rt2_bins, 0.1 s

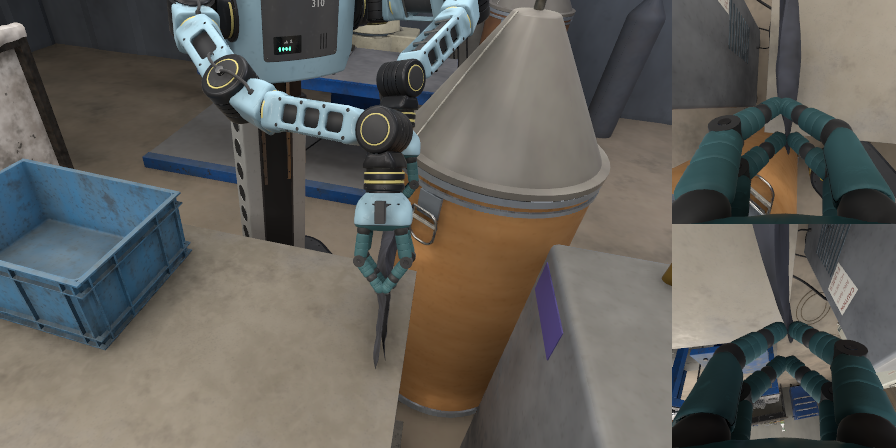R 721 -174 932, 46 -22 -86, 66 74 16, 0, tips 18 -4 132, 19 12 132, -19 6 132, -19 -4 132. L 555 -26 933, 38 -20 -90, -66 -74 -11, 0, tips 19 2 131, 19 -7 133, -19 -5 132, -19 11 131. Camera 1071 -491 1386, -67 43 -60, 51 86 5

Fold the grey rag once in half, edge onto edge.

0 126 126 126 128 128 128 255 128 128 128 128 128 128 128 128 128 128 128 128 126 126 125 128 128 128 255 128 128 128 128 128 128 128 128 128 128 128 128
